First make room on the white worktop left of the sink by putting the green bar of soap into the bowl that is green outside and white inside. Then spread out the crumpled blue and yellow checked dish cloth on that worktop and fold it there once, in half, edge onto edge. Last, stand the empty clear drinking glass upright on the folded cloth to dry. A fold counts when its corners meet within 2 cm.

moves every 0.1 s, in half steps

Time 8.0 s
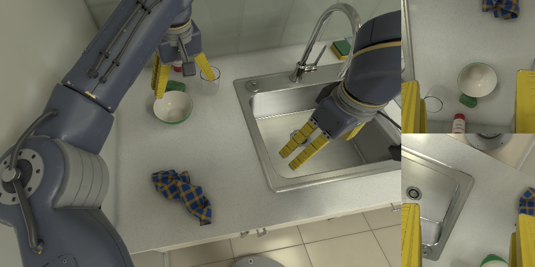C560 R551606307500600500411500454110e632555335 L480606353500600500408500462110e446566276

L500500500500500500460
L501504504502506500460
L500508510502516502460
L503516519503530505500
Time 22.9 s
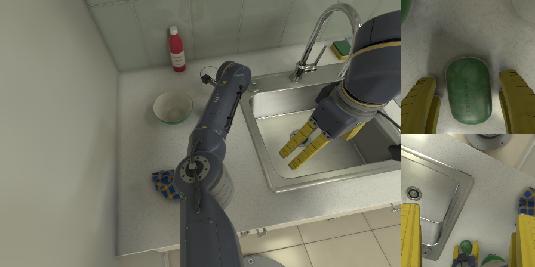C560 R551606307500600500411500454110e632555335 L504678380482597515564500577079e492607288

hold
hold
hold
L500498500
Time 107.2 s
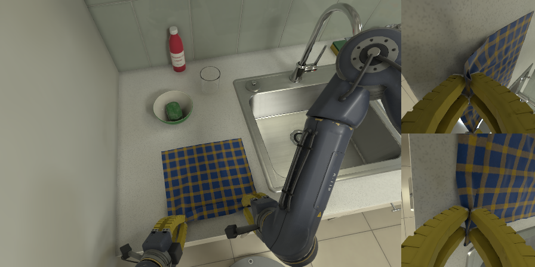C560 R525672291486588545485453587002e567572328 L472671281522570568481435573000e473683174

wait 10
R502500500
R506500501498500500500 L498500500
R508500501496502499500 L498500500502500500500
R508502499496502499500 L498500500
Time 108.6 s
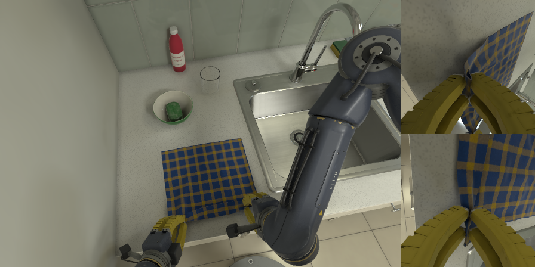C560 R525672292486589544485454588002e568572329 L472671281522570568481435573000e473683174

R506502499496500499500 L498500498502500500500
R506502501498500500534 L498500500502500500536
L500498500
hold
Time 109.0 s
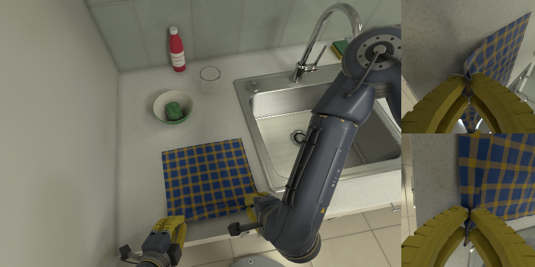C560 R527672292487590542486456589005e570572329 L471671280522569569481433572000e474683173

hold
hold
hold
hold
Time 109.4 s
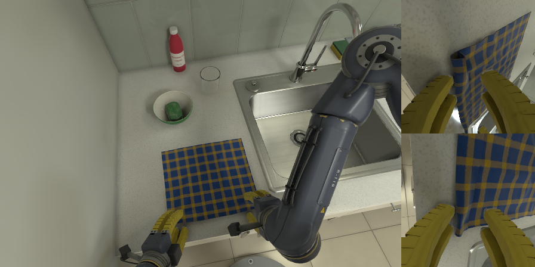C560 R527672292487590542486456589038e570572329 L471671280522569569481433572037e474683173

hold
hold
hold
R503498494494500499500 L501498494
R504496487488500500500 L502496490502500500500
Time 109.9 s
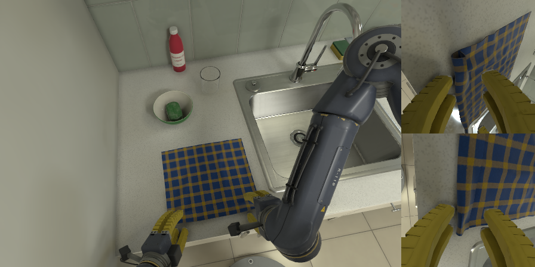C560 R527672291487590541486457589038e571572330 L472670280522569569481433572037e474683173

R507492483484500499500 L502492486
R509486481482498499500 L502486486504498501500
R508476487482498501500 L502480490e501500496
R509468493481498503500 L503472496504498503500e495500507
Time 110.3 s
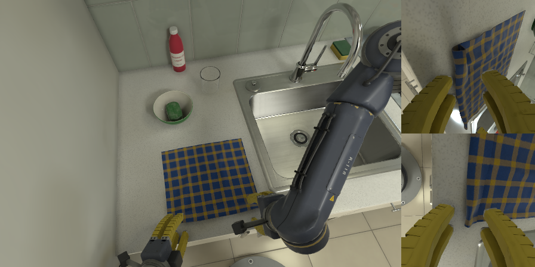C560 R529669288487595529485469594038e580572333 L472667277521567571481432571037e474683171

R506464501483498505500 L501468504504498503500e485498518
R505464505487498506500 L503468509504498503500e480496521
R505470507491498505500 L503474509502498502500e482496521
R503476505493498505500 L501480506
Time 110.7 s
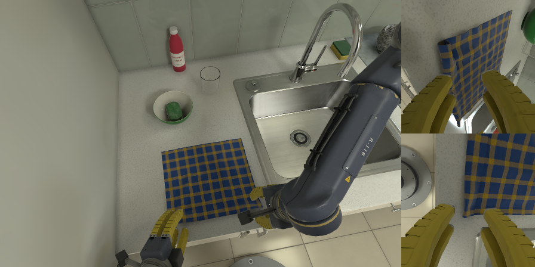C560 R530661288483597519484478596038e591568336 L473660279518566573481430569037e471682174

R502486502 L499490504
L500498502502500500500
hold
L500500500500500500500
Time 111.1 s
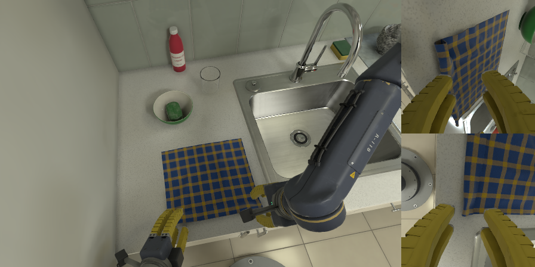C560 R530659289482597518484479597038e594568337 L473660279518566573482429568037e470682175

hold
hold
R497500518498500502496 L489502514499498508496
R491498539495498505500e544496505 L477506531497494518500e502502539
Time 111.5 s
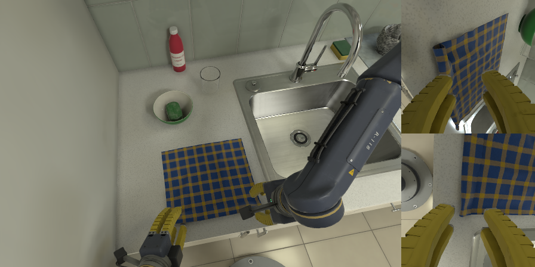C560 R530659291481597517484480597038e596568337 L471660281515567573484429569037e469682177

R487498563492498509500e570498508 L469510550494490525500e512504563
R487498579492498513500e584508508 L465512561492484533500e524506577
R484502593489498516500e590516505 L470512570491478541500e540506586
R483504601487498516500 L476510571490472545500e548504587
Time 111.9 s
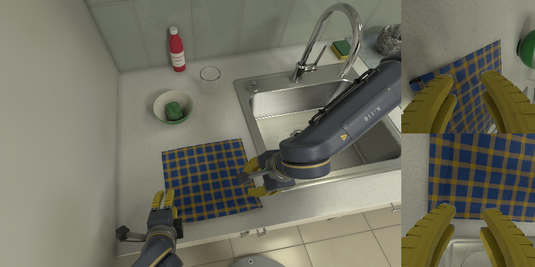C560 R526660309473596509484486598035e612569338 L464663294488572568493431572035e473683192

R482510605487498516500 L484508572488470545500e546498589
R482516605489498516500 L487508575484472544500e539490594
R486522605489498516500 L491506580476478536500
R487524603487498516500 L488506583467482527500
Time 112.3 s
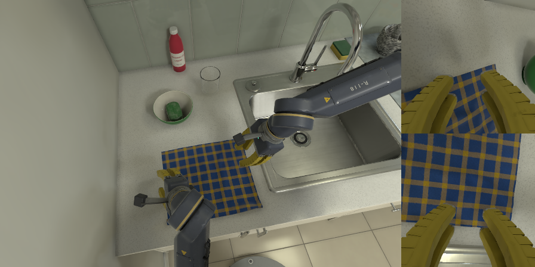C560 R523662329464593501483493598035e624575338 L461664309459572555498439579035e482681214

R486524595487498514500 L485508589458488519500
R488522585490498512500 L485508591451492512500
R489516567494498511500 L486506585452494506500
R492512547497498508500 L487504577455494505500
